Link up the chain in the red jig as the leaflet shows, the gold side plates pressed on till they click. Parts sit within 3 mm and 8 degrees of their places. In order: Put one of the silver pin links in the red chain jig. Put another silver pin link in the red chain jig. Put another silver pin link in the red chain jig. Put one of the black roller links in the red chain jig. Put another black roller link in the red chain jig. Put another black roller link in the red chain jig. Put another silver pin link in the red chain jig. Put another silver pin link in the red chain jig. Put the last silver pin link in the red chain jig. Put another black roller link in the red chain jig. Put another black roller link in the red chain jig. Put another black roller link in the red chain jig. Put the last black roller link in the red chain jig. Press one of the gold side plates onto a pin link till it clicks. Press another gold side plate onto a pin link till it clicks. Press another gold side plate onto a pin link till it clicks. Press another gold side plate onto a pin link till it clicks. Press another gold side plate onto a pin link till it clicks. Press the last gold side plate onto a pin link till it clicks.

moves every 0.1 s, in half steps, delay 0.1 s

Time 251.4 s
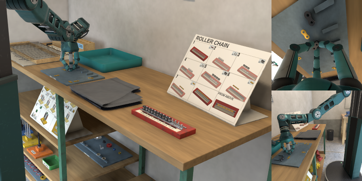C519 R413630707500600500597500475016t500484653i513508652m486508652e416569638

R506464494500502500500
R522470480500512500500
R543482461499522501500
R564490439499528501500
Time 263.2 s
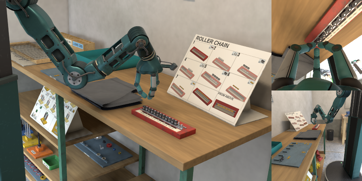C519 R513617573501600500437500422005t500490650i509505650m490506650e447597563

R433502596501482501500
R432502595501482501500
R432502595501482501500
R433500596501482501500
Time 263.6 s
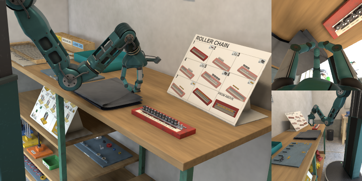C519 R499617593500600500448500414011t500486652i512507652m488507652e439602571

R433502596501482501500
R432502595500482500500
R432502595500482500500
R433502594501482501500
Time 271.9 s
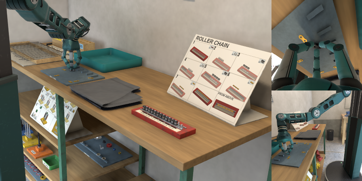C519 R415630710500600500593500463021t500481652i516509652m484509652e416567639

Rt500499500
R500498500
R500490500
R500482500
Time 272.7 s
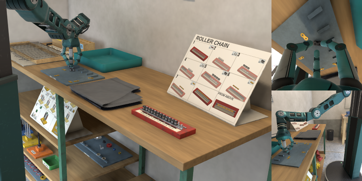C519 R414625710500600500592500462027t500478652i519511653m481511653e416567639

R501498499500532500500
R500500497500536500500
R500500497500536500500
R500500497500536500500
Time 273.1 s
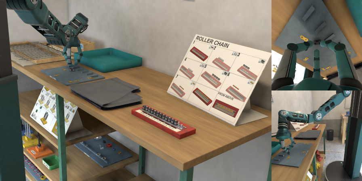C519 R414624709500600500581500442025t500480652i518510652m482510652e415573635

R500500497500538500500
R500502497500538500500
R500500497500536500500
R500500497500536500500
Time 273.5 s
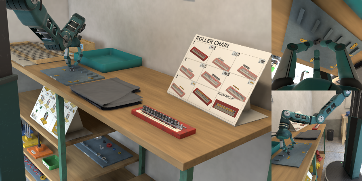C519 R415625709500600500563500422025t500480652i518510652m482510652e413579632

R501500499501538499500
R501502496500538497500
R500500497500536500500
R500500497500536500500
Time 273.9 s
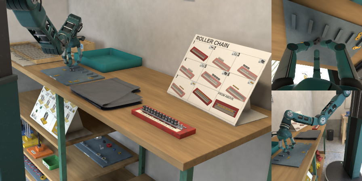C519 R415625708500600500539500408025t500480652i518510652m482510652e411583629

R501500499500532500500
R501500499500528500500
R500500497500520500500
R499500499499512499500
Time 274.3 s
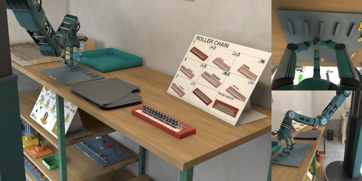C519 R415625708499600500518500402025t500480652i518510652m482510652e409584627

hold
hold
hold
hold
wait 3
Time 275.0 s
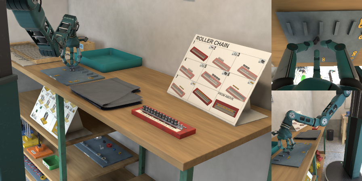C519 R415625708500600500515500401025t500480652i518510652m482510652e408585627

R501516499500512500500
R504530498500522500500
R503534497500518500500
R501526499
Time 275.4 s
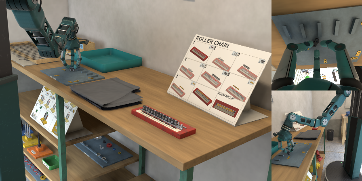C519 R415628707500600500505500400025t500480652i518510652m482510652e408586626

R500516500
R500508500
R500502500
hold
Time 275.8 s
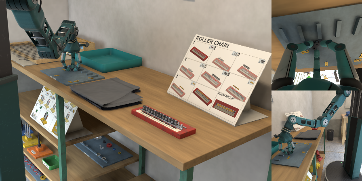C519 R415632707500600500504500400025t500480652i518510652m482510652e407586626

Rt500502500i498499500m502499500
Rt500505500i496498500m504498500
Rm504497500
Rt500505500i496497500m504497500
Rt500502500i495497500m505497500
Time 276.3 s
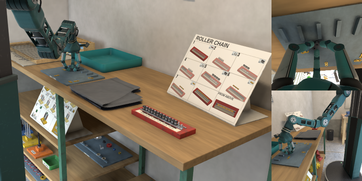C519 R415632707500600500504500400019t500483652i516509653m485509653e407587626

Rt500502499i497498498m503498498
Rt500503498m504498497
Rm503498498
Rm502499499
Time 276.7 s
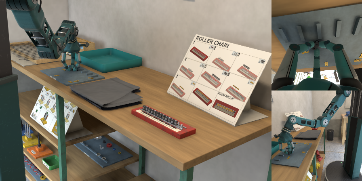C519 R415632707500600500504500400016t500484653i514508652m487508652e407587626

Rt500503499
hold
R500498500
R500490500
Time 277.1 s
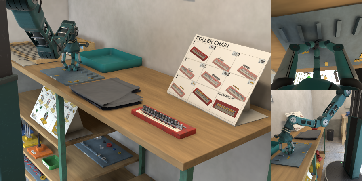C519 R415632707500600500504500400016t500484653i514508652m486508652e407587626

R500480500
R501470499
R506464494500502500500
R524470481500506500500
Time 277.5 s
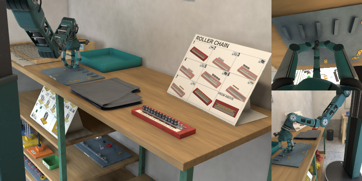C519 R415627707500600500504500400016t500484653i514508652m486508652e407586626

R547480465500508500500i499498500m501498499
R572490447500510500500i499498500m501498499
R588490437500512500500i499498500m501498499
R593492431499514501500i499498499m501498499
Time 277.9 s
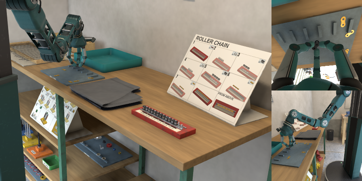C519 R427623699500600500497500400016t500484653i514508652m486508652e411589622

R595494430497514500500i499498499m501498499
R592496430499514499500i499498499m501498499
R590494428499514499500i499498499m501498499
R589492427500514500500i499498499m501498499
